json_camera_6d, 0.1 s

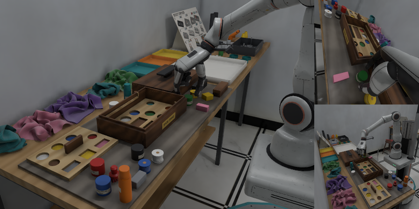R 132 -48 1180, -1 90 44, -97 11 -23, 35, tips 21 27 177, 22 105 178, 9 62 105, -14 57 94, -30 55 85. Camera 536, 1 -90 -44
{"arm": {"position": [0.132, -0.048, 1.180], "rotation": [0.259, 0.427, -0.866, -0.966, 0.109, -0.235], "gripper": 0.035, "thumb": [0.021, 0.027, 0.177], "index": [0.022, 0.105, 0.178], "middle": [0.009, 0.062, 0.105], "ring": [-0.014, 0.057, 0.094], "little": [-0.030, 0.055, 0.085]}}

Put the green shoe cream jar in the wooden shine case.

{"arm": {"position": [0.132, -0.043, 1.182], "rotation": [0.259, 0.428, -0.866, -0.966, 0.109, -0.235], "gripper": 0.035, "thumb": [0.021, 0.027, 0.177], "index": [0.022, 0.105, 0.178], "middle": [0.009, 0.062, 0.106], "ring": [-0.014, 0.057, 0.094], "little": [-0.030, 0.055, 0.085]}}
